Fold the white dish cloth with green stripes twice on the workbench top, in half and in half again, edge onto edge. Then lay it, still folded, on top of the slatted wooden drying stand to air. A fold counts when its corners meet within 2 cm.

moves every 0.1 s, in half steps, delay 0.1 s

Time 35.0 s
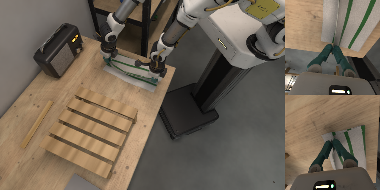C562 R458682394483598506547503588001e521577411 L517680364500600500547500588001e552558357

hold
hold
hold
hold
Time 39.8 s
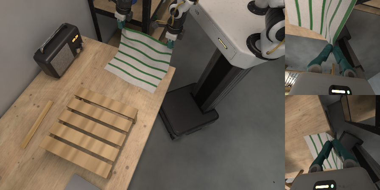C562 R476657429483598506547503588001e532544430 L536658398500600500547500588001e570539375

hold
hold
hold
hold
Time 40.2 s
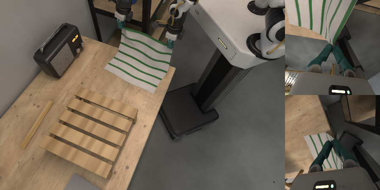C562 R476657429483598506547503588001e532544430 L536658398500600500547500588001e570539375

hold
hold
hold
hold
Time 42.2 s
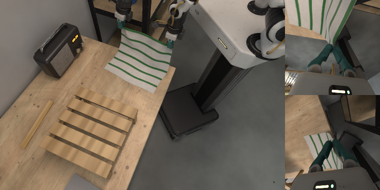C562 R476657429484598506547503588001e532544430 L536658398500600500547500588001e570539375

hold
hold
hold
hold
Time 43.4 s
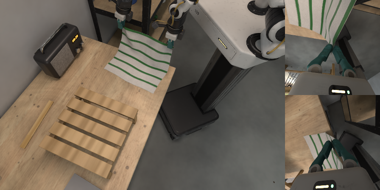C562 R476657429483598506547503588001e532544430 L536658398500600500547500588001e570539375

hold
hold
hold
hold
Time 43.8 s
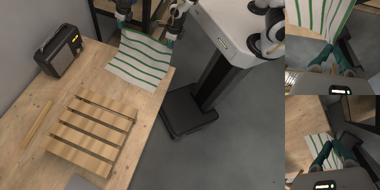C562 R476657429484598506547503588001e532544430 L536658398500600500547500588001e570539375

hold
hold
hold
hold
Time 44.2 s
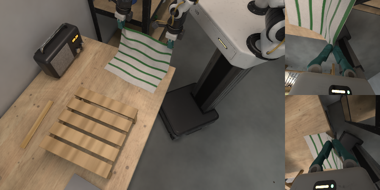C562 R476657429483598506547503588001e532544430 L536658398500600500547500588001e570539375

hold
hold
hold
hold
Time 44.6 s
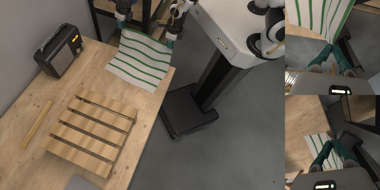C562 R476657429483598506547503588001e532544430 L536658398500600500547500588001e570539375

hold
hold
hold
hold
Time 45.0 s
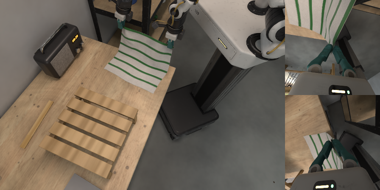C562 R476657429483598506547503588001e532544430 L536658398500600500547500588001e570539375

hold
hold
R506504499 L504502497500502500500
R510512498500502500500 L505508495
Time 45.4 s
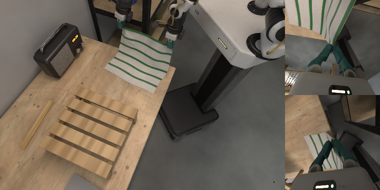C562 R476658429484598506547503588001e532544430 L536658398500600500547500588001e570539375

R513524495 L508514488500502500500
R512528490500504502500 L507518482502504500500
R504526479 L499522472504504499500
R493516465502502500500 L489522461506502497500
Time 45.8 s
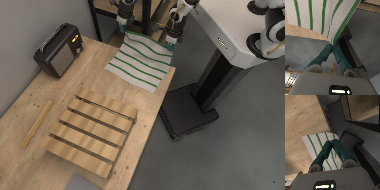C562 R477663427483598506549503587001e530547427 L536662395501600501549499587001e567541374

R481514455 L478522451507502497500
R476516448502502500500 L474524448511500494500
R473524446502500500500 L471530446513500493500
R474532448502500500500 L474536448515500493500
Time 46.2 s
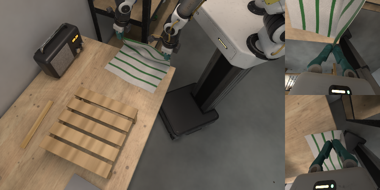C562 R472667417485598508550500587001e527553420 L531668385505600508549491586001e560546363

R473536452502500500500 L474538450515500493500
R475536454504500499500 L475536452513500493500
R477534455 L477536455511500494500
R480534457502500500500 L480536457511500494500
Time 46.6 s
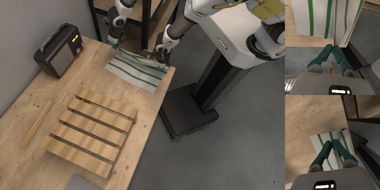C562 R467675408486598511550498587001e524564413 L525676375510598517549480585001e555556349

R480532461 L480532459509500494500
R481530465 L481530463509500496500
R487522472500500500500 L485522472507500497500
R492514481 L490514481
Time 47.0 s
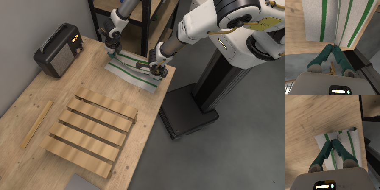C562 R463682400487598512550497587001e523574410 L521682368514596524548473583001e553565340

R496506491 L496506491
hold
hold
hold
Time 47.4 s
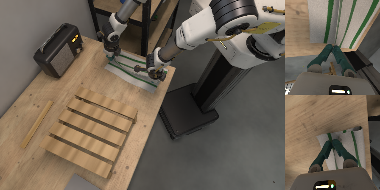C562 R462683399486598511550497587001e522575409 L520683366514596524548472583001e553566339

hold
hold
hold
hold
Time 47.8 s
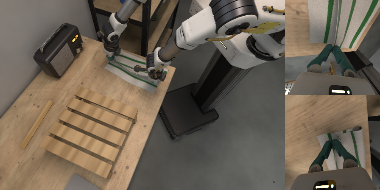C562 R462683399486598511550497587001e522575410 L520683366514596524548472583001e552566339

hold
hold
hold
hold
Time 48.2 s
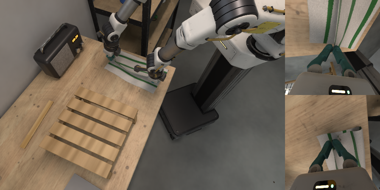C562 R462683399486598511550497587001e522575410 L520683366514596524548472583001e552566339

hold
hold
hold
hold
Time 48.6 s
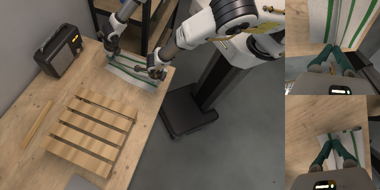C562 R462683399486598511550497587001e522575410 L520683366514596524548472583001e552566339

hold
hold
hold
hold
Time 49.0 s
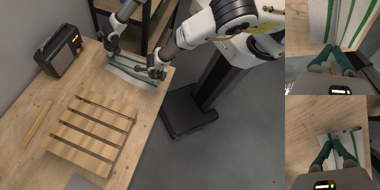C562 R462683399486598511550497587001e522575410 L520683366514596524548472583001e552566339

hold
hold
hold
hold
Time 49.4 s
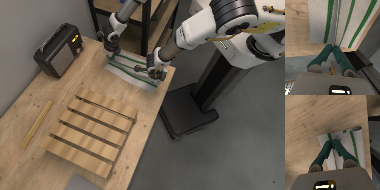C562 R462683399486598511550497587001e522575410 L520683366514596524548472583001e552566339

hold
hold
hold
hold
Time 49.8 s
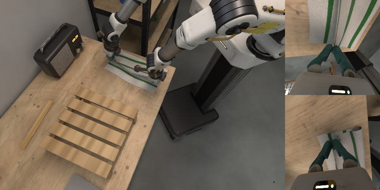C562 R462683399486598511550497587001e522575410 L520683366514596524548472583001e552566339

hold
hold
hold
hold
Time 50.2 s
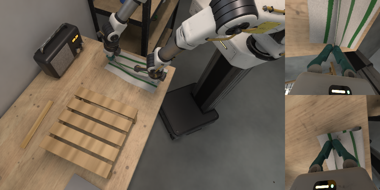C562 R462683399486598511550497587001e522575410 L520683366514596524548472583001e552566339

hold
hold
hold
hold
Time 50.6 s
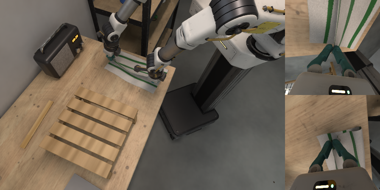C562 R462683399486598511550497587001e522575410 L520683366514596524548472583001e552566339

R499502494 L499502494502500500500
R496506489502500500500 L495508487504500499500
R490512480 L490514478504500497500
R487516476 L485516472504500497500
